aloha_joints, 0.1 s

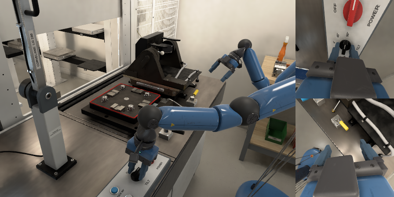R joints 2 19 127 31 -113 -43, 541 -123 152, 45 46 -76, 84 -51 19, 94. L joints 42 62 36 -1 -89 -133, 594 684 62, 12 12 -99, -99 1 -12, 34. Torso joints 649. Camera 313 1147 653, 42 -77 -49, -87 -49 4
[0.736, 1.084, 0.635, -0.010, -1.547, -2.314, 0.36, 0.030, 0.330, 2.223, 0.544, -1.970, -0.757, 1.00, 0.649]

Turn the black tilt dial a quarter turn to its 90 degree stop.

[0.735, 1.084, 0.649, -0.009, -1.561, -2.314, 0.36, 0.030, 0.330, 2.223, 0.544, -1.970, -0.757, 1.00, 0.649]
